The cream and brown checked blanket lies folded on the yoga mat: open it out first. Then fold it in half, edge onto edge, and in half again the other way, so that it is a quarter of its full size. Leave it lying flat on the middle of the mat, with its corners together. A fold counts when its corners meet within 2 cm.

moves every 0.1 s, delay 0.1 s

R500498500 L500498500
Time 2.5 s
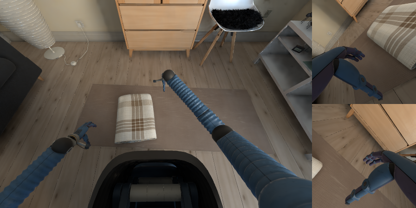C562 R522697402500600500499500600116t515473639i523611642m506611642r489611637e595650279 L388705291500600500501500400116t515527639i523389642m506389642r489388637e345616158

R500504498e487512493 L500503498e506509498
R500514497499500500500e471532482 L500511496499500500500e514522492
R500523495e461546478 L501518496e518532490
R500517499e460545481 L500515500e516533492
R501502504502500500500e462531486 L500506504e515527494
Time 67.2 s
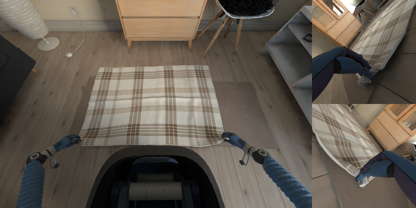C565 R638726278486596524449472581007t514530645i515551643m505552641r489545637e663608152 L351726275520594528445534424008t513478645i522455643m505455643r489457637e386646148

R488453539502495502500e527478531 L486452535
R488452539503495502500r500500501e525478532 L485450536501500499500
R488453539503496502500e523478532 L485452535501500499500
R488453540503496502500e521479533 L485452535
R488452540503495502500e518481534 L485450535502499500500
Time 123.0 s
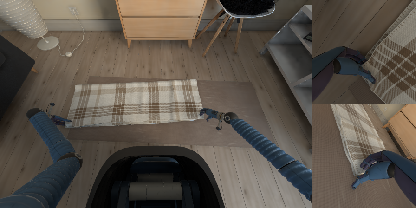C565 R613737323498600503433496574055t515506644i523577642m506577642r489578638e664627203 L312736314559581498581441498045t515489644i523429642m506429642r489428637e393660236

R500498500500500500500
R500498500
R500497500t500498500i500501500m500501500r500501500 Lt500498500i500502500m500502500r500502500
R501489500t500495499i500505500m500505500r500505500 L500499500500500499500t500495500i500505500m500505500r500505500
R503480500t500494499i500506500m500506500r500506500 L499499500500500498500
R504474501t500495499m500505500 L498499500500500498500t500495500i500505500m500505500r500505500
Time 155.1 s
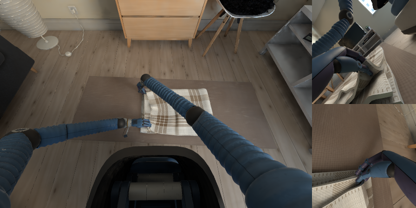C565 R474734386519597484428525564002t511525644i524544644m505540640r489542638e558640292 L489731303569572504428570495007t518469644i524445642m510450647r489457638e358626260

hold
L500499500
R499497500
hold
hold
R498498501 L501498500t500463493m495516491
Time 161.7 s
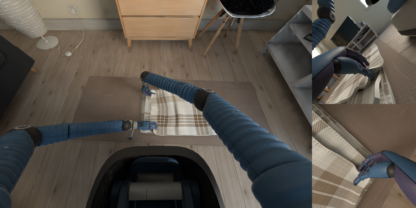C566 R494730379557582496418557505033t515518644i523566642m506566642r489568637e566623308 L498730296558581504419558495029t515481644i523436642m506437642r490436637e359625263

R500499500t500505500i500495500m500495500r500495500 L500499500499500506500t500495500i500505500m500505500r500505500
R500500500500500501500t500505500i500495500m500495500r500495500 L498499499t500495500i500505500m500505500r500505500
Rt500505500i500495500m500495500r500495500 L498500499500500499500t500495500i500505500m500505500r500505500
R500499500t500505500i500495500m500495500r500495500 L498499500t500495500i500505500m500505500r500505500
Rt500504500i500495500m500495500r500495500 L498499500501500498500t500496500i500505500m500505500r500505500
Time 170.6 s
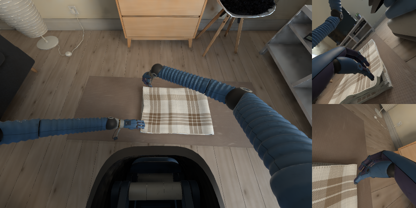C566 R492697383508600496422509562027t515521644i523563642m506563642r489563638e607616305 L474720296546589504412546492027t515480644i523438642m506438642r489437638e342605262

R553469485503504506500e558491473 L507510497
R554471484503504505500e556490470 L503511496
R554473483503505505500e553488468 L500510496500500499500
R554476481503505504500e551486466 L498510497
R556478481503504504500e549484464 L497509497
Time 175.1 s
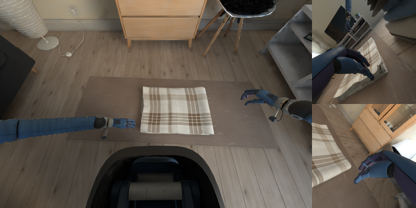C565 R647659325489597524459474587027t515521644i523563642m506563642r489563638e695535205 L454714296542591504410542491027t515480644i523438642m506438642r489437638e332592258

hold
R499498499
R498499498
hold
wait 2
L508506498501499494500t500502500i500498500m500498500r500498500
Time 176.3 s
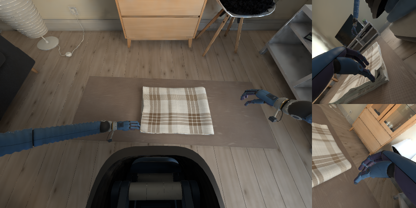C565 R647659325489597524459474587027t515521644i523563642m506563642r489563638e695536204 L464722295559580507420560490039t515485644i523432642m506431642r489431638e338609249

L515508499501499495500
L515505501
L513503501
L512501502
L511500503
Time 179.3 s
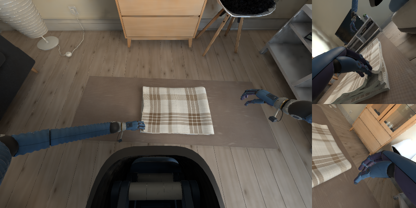C566 R646659325489597524459474587027t515521644i523563642m506563642r489563638e695536204 L477728297558581510420559486000t514467644i524454644m506457643r489458638e345619251

L504488508504499480500
L505488508504500480500
L505489508504500480500
L505490507503500482500m499505498e519518500
L504491506503500484500e517516502
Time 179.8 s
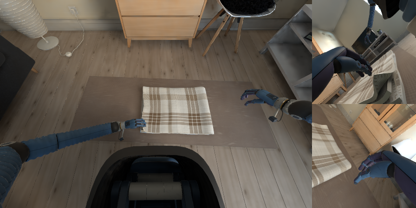C566 R646659325489597524459474587027t515521644i523563642m506563642r489563638e695536204 L480720302582555515446584490000t514465644i524458642m507457642r489458638e351628245

L504492505503500488500e515513501
L502498501501500493500e510510500
L496504497500501502500t501494499i499501498m500500498r500496500
L491512490499502511500t501498500i499499499m500499499
L487517486498503516500
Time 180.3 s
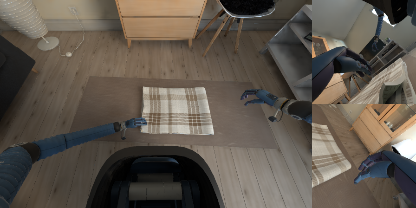C565 R646659325489597524459474587027t515521644i523563642m506563642r489563638e695536204 L482718303590541516459591493000t514465644i524458642m506457643r489458638e356633246

L486519485497503517500t500497500
L487517487497503516500
R499498500 L489514489498503513500t501497500
L493507493499502508500i499505499m500504499r500504500
L497501498t501493500i499507498m500506499
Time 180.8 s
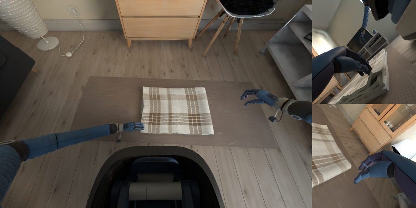C565 R646659325489597524459474587027t515521644i523563642m506563642r489563638e695536204 L474729296576565509436576492000t514465644i523455642m506455642r489454638e349625247

Lt501488499i498509497m500506498
hold
hold
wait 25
L498490500
L495480500t501494500i499501498m499500499r500495500
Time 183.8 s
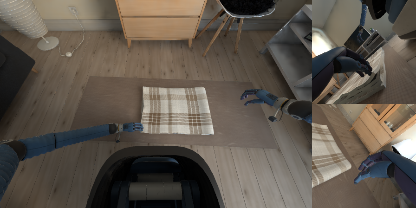C565 R646659325489597524459474587027t515521644i523563642m506563642r489563638e695536204 L474730296574567508433574492000t514464644i524458643m507457643r489458638e349624248

L489475500500500503500t501505500i501490500m500491500r500491499
L485476500499500507500t501514500i501484500m500485500r500480500
L480478502499501512500t500516500i499486500m500488500r500484500
L476482502498501517500i499489500m500489500
L475484502498501518500i499494500r500496500
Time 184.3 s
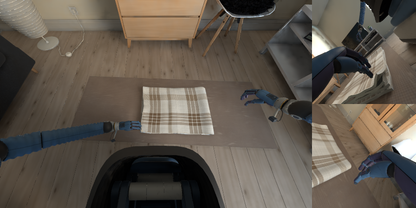C565 R647659325489597524459474587027t515521644i523563642m506563642r489563638e695536204 L467720296566574507426567492016t515475644i524443642m506443643r489441637e339612248

L477486501498501517500t500502500
L482489501498501514500
L487491502499501510500
L494495501
hold
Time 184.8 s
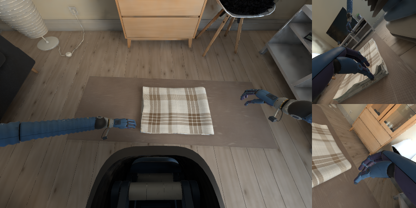C565 R647659325489597524459474587027t515521644i523563642m506563642r489563638e695536204 L455715297543590504410543491027t515479644i523437642m506438642r489437638e332594255

L500499499499500500500
L500498500
hold
L501500500t500502500i500499500m500499500r500499500
L506505499501499495500t500505500i500495500m500495500r500495500
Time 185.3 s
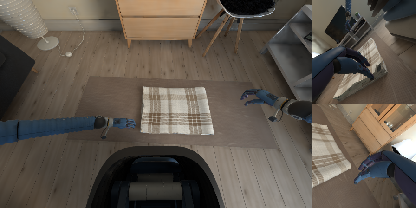C565 R647659325489597524459474587027t515521644i523563642m506563642r489563638e695536204 L454714297542591504410542491027t515479644i523437642m506438642r489437638e332593256

L513511499502499490500t500507500i500494500m500493500r500494500
L518518497502498486500e514541482
L521521498502497484500e519545482
L519520498502497485500e520542484
L517515499502498488500e519533489
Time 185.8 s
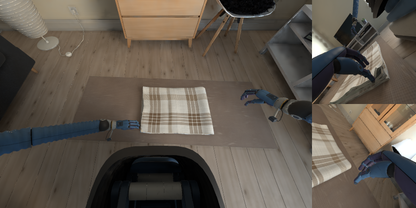C565 R647659325489597524459474587027t515521644i523563642m506563642r489563638e695536204 L463721296558581507420559490040t515486644i523431642m506431643r489431638e337608249

L515510499502498491500e516524493
L513506499502499494500e513519496
L512505500501499496500e511515499
L513503500500500497500e510513501
L512501500500500498500e509510502
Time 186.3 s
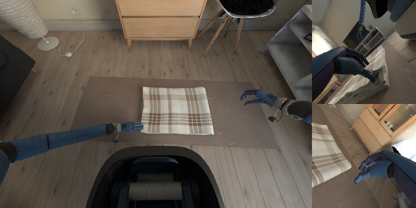C565 R646659325489597524459474587027t515521644i523563642m506563642r489563638e695536204 L471727296570571510430571490040t515486644i523431642m506431643r489431638e344621246

L512501500
L511500501
L510500501
L509499501
L509499500
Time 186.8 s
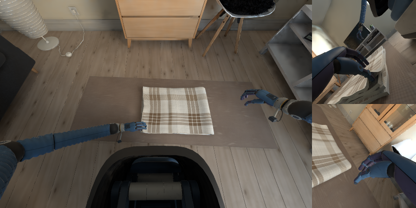C565 R647659325489597524459474587027t515521644i523563642m506563642r489563638e695536204 L477728296571570510431572490041t515486644i523431642m506431643r489431638e348624247

L506499500
L503499500
hold
hold
L501499501499499507500t500499500i500502500m500502500r500502500
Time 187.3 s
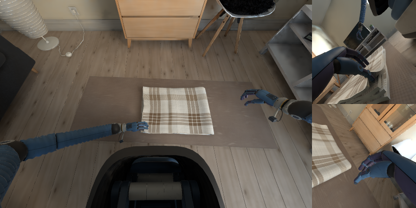C565 R646659325489597524459474587027t515521644i523563642m506563642r489563638e695536204 L480728296571570510431572490041t515487644i523431642m506431643r489431638e349625247

L502499502498497514500t500495500i500506500m500506500r500505500
L503498502497497517500
L503500500497497518500t500495500i500506500m500506500r500505500
L503499502497497518500t500495500i500506500m500506500r500505500
L502499501497497516500t500495500i500506500m500506500r500505500
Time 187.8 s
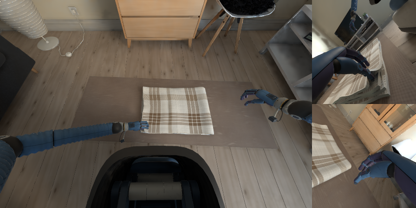C565 R646659325489597524459474587027t515521644i523563642m506563642r489563638e695536204 L480729297552585510417553484030t515482644i523437642m506437643r489436638e347620252

L500499501t500495500i500506500m500506500r500505500
L497499499t500495500i500506500m500506500r500505500
L496499499500500498500t500495500i500506500m500506500r500505500
L497499500501500496500t500495500i500506500m500506500r500505500
L497500500501500496500t500495500i500506500m500506500r500505500
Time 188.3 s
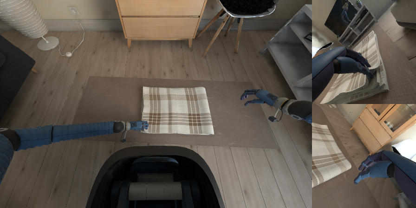C565 R646659325489597524459474587027t515521644i523563642m506563642r489563638e695536204 L479730297540591509411541480013t515475644i523447643m506446643r489444638e347616257

L497499500501500497500i500506499m500506499r500505500
L498499500t500496499i500507499m500507499r500505500
Lt500501500i499507499m500507499r500506500
Li499505499m500507499r500506500
Lt500494500i498504498m499503498r500506500
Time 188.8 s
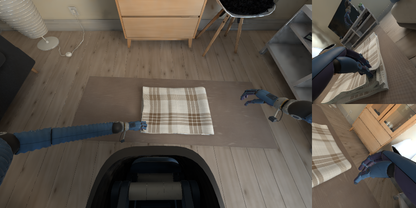C565 R646659325489597524459474587027t515521644i523563642m506563642r489563638e695536204 L478730298544589510413545481006t515475644i524453643m507453643r489452638e346618254

Lt501484500i498507496m499503497
L500498500500500499500t501476499i497511494m499505496
L501496501501500496500t502476498
L501495503502501492500
L501493504502501488500
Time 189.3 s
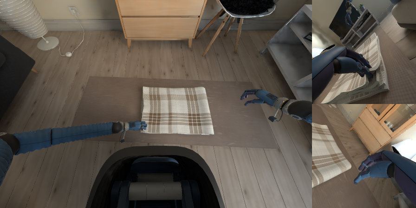C565 R646659325489597524459474587027t515521644i523563642m506563642r489563638e695536204 L479729298546588510414547481005t515473645i524455642m506453643r489458638e346618253

L502490506503501484500m500508496
L502489506504501481500
L502489507504501480500t501477498i496512494
L502489507505500479500
L503489507505500479500m499509495
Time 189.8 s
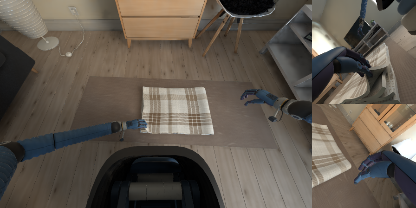C565 R646659325489597524459474587027t515521644i523563642m506563642r489563638e695536204 L481724301570570513431571486004t515472644i525454643m507452644r489458638e348625246

L503491506504501481500i495513494
L503492506503501484500m499510495
L503494505502500488500
L502496502502500492500
L497502498501501499500
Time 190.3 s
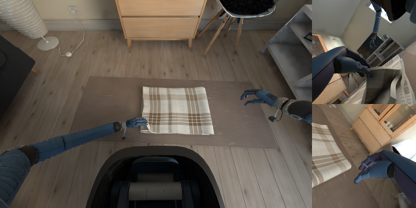C565 R646659325489597524459474587027t515521644i523563642m506563642r489563638e695536204 L483719304588544516456590491004t515471644i523453643m507452644r489458638e356634243

L492508493499502506500e495493506
L491511491499503509500
L490512490499503510500
L490513489498502510500
L490512490498502510500
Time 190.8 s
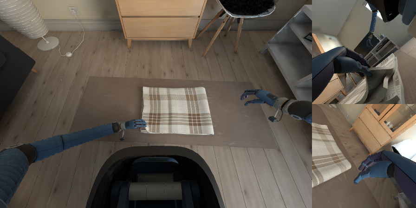C565 R646659325489597524459474587027t515521644i523563642m506563642r489563638e695536204 L480724301584552513449585493004t515472644i523454643m507452644r489458638e354631244

L491511491499503509500
L492510492499502508500
L495505496499501505500
L498501498
hold
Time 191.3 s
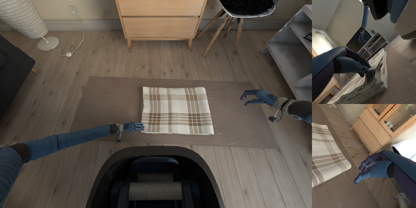C565 R646659325489597524459474587027t515521644i523563642m506563642r489563638e695536204 L475730297576564509436577492004t515472644i523454643m507453643r489458638e350628245

hold
hold
L498498500
L495498500
L495498500
L496499499
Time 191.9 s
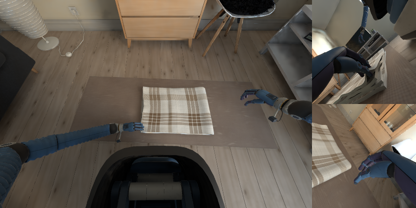C565 R646659325489597524459474587027t515521644i523563642m506563642r489563638e695536204 L474730296576564509436577492004t515472644i523453643m506453643r489458638e350627245

hold
hold
L499498500
hold
hold
hold
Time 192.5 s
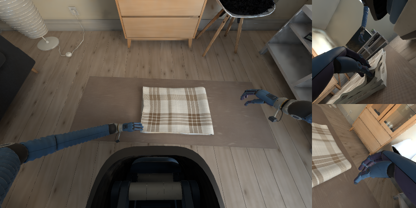C565 R646659325489597524459474587027t515521644i523563642m506563642r489563638e695536204 L473730296576564509436577492004t515472644i523453643m506453643r489458638e349627245

L500498500500501504500t501480499i497511494m499507496r500498500
L499498500499501509500t501491500i499501497m499498498r500490500
L499497500499501513500t500503501i500489499m500488499r500483501
L499497499498501515500t500508500i500486499m500487499r500481500
L498497500498501516500t500511500i499488499m500487499r500488500
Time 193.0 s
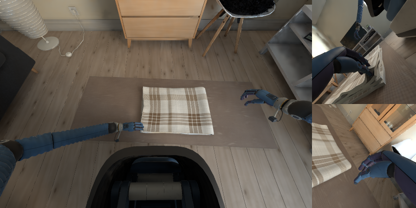C565 R646659325489597524459474587027t515521644i523563642m506563642r489563638e695536204 L472731296566575507426566492011t515471645i523445643m506446642r489445638e347623247

L498497500499501516500t500508499i499491499m500494500
L499497500499500514500t500502500i500498500m500498500
L499498500499500512500
L500503498498501513500i500502500
L500507497498501514500
